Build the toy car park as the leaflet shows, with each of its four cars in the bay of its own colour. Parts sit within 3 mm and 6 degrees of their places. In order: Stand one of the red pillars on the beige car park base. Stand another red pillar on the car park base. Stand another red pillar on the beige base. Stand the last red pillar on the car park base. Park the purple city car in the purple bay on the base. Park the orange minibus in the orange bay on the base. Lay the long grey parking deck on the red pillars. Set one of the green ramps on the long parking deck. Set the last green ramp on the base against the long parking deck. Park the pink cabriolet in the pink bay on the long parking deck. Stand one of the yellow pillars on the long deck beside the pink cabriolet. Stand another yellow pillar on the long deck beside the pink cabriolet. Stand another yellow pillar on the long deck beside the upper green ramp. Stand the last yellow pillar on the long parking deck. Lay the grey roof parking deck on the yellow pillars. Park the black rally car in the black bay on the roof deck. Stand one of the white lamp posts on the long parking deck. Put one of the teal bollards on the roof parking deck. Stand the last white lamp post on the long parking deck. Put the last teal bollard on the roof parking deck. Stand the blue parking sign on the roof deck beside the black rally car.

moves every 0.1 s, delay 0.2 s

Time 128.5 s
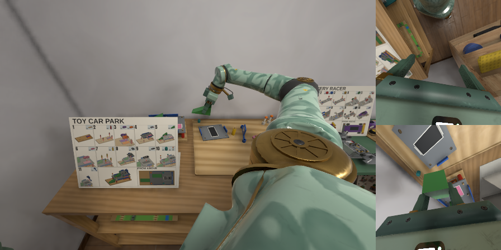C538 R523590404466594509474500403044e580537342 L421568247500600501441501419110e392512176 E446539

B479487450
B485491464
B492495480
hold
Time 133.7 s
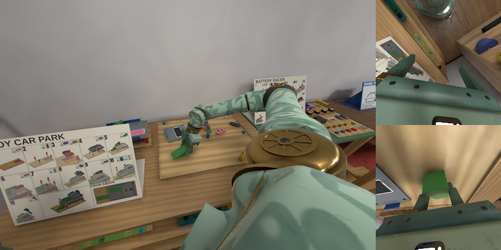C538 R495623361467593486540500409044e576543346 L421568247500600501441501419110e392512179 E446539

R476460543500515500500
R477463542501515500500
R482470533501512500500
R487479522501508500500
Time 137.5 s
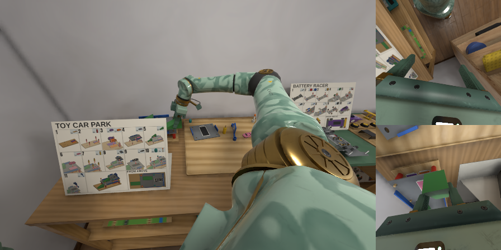C538 R482599384466594495514500401044e568534351 L421568247500600501441501419110e393512182 E446539

B521517552
B519514546
B516512538
B511509528
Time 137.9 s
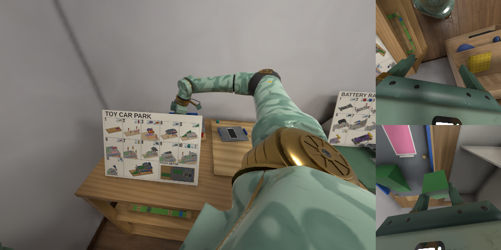C538 R482599384466594495514500401044e567534351 L421569247500600501441501419110e393512181 E446539

B507505517
hold
hold
hold
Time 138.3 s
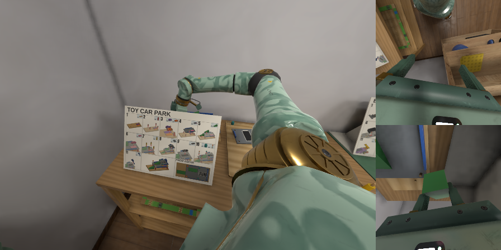C538 R482599384466594495514500401044e564534352 L421569247500600501441501419110e393512180 E446539

hold
hold
hold
hold
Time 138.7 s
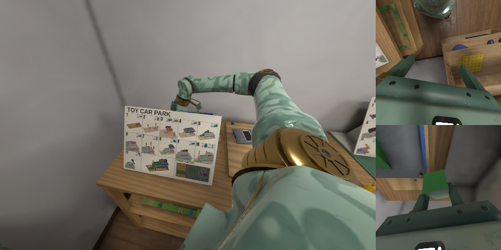C538 R482599384466594495514500401044e563534352 L421569247500600501441501419110e393512179 E446539

R494500511500504500500
R486502525500509500500
R478506540500513500500
R474512549501516500500
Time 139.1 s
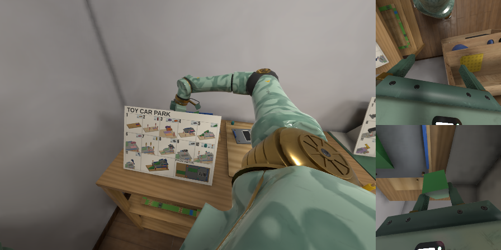C538 R480599388466594496510500400044e561534352 L421568247500600501441501419110e392512179 E446539

R476525543501515500500
R483537530501511500500
R492537517502506500500
R498529506
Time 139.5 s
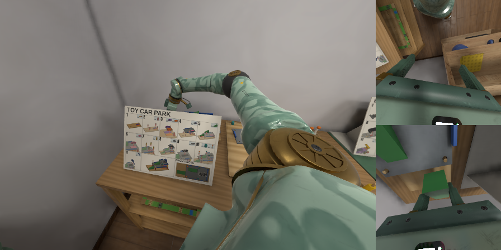C538 R470607405466594502489499401044e542536356 L421569247500600501441501419110e393512179 E446539

R501515500
hold
R501500499
hold
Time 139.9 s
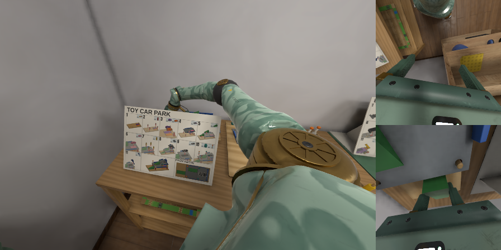C538 R469618408466594505486500401044e535543356 L421568247500600501441501419110e393512179 E446539

hold
R502500499
R503502498499500501500
R504503498
